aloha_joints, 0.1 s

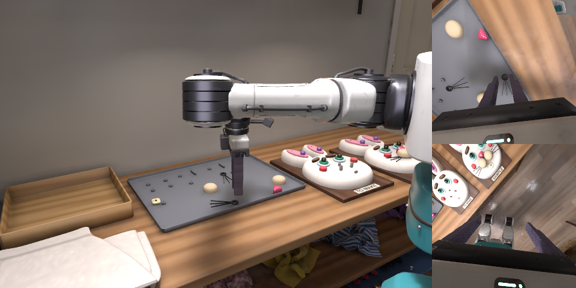R joints 110 14 -68 91 -68 115 -94, 371 -32 1091, 0 0 -100, 0 -100 0, 128. L joints 83 134 -94 124 -91 79 -69, 140 549 813, 1 0 -100, -86 -51 -1, 32. Torso joints 279. Base. Camera -638 216 1238, 84 43 -33, 45 -89 -3
[1.452, 2.333, -1.645, 2.165, -1.593, 1.385, -1.203, 0.25, 1.919, 0.244, -1.180, 1.591, -1.185, 2.012, -1.639, 1.00, 0.279, 0.000, 0.000, 0.000]

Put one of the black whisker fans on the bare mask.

[1.446, 2.340, -1.648, 2.157, -1.594, 1.383, -1.251, 0.20, 1.919, 0.244, -1.180, 1.590, -1.185, 2.013, -1.639, 1.00, 0.279, 0.000, 0.000, 0.000]
